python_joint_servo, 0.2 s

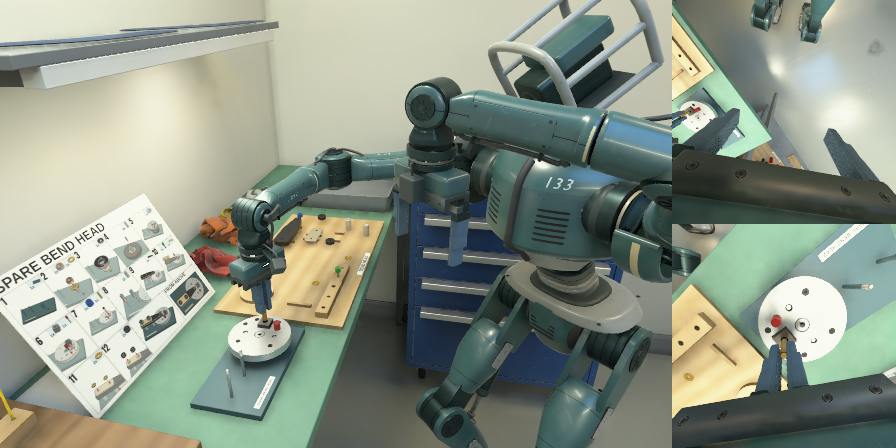R joints 88 37 -87 68 -92 90 -78, 578 -261 95, 0 1 -100, 94 33 0, 8. L joints 127 20 -98 88 -55 97 -112, 414 47 327, 0 0 -100, 0 100 0, 110. Torso joints 335. Base. Camera 853 519 662, -46 -78 -43, -85 52 -4
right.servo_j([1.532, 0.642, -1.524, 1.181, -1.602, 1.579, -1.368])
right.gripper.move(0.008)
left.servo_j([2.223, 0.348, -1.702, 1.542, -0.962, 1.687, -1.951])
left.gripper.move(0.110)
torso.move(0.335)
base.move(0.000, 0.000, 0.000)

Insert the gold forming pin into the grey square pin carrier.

right.servo_j([1.525, 0.643, -1.525, 1.183, -1.605, 1.571, -1.366])
right.gripper.move(0.000)
